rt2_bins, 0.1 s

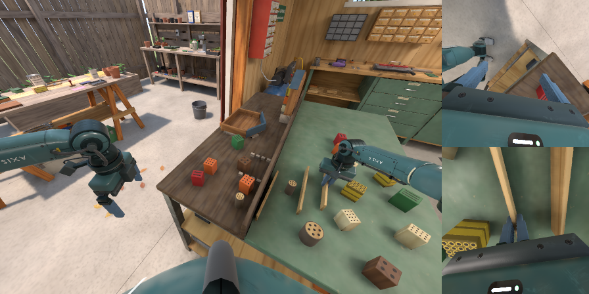R 534 -462 28, 1 0 -100, 51 86 0, 7. L 377 272 188, 0 0 -100, 100 -1 0, 110. Base. Head 0 40. Camera 114 0 590, 77 0 -64, 0 -100 0

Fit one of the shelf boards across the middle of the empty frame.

0 128 128 136 128 128 128 255 128 128 128 128 128 128 0 128 128 128 128 128
